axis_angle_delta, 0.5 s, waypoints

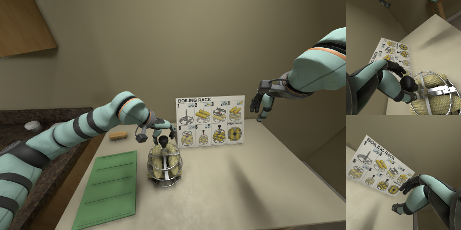R 394 -303 1228, 0 0 -100, 94 -34 0, 36, tips 13 15 105, 20 63 105, 5 64 105. L 431 -2 1091, 0 -1 -100, -47 88 -1, 52, tips 12 -7 104, 20 -71 105, 5 -71 105. Base. Camera 119 -8 1443, 80 -7 -60, -8 -100 1

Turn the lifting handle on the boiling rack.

right position: 0.0 0.0 0.0; gripper: 3.6; thumb: 0.0 0.0 0.0; middle: 0.0 0.0 0.0
left position: -0.1 0.2 0.0; rotation: 0.01 0.01 -1.00 28.2; gripper: 3.4; thumb: 0.1 -1.3 -0.1; index: 0.0 1.0 0.0; middle: 0.0 1.0 -0.1
base: 0.0 0.0 0.0
